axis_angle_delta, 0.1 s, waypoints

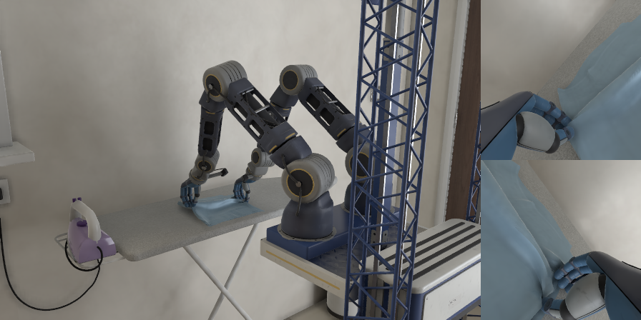R 723 -52 892, 0 0 -100, 100 5 0, 29, tips 13 20 104, 17 63 104, 3 59 105, -10 59 102. L 725 175 925, 0 0 -100, -100 -8 0, 0, tips 13 -36 102, 17 -48 104, 3 -46 105, -10 -44 102. Camera -619 1012 1498, 76 -60 -25, -62 -79 0

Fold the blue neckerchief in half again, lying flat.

right position: 0.0 0.0 0.6; rotation: 0.37 -0.58 -0.73 0.3; gripper: 2.9; thumb: 0.0 -0.1 0.0; index: 0.0 0.0 0.1; middle: 0.0 0.1 0.0; ring: -0.1 0.0 0.0
left position: 0.0 0.1 0.0; rotation: -0.01 -0.08 -1.00 0.4; thumb: 0.1 -0.5 -0.2; index: 0.0 0.2 -0.1; middle: 0.0 0.0 -0.1; ring: 0.0 0.0 0.0
